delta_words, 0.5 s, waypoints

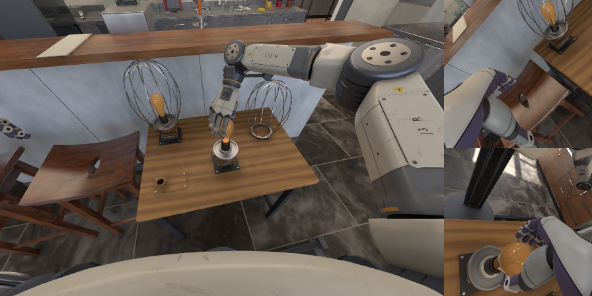R 19 371 398, -1 100 0, -43 0 -90, 74, tips 15 2 124, 21 90 126, 4 91 126, -12 91 122, -28 92 108. L -501 268 200, 0 100 0, 2 0 -100, 96, tips 15 12 123, 21 -106 124, 4 -106 125, -13 -107 122, -28 -104 102. Base. Head -1 51. Camera 604, 0 78 63, 100 0 0

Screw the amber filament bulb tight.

R right 1 away 3 ccw 65 close 1t500501500i500500500m500501500r500500500l500500500 L near 1 tipaway 0 B500500500
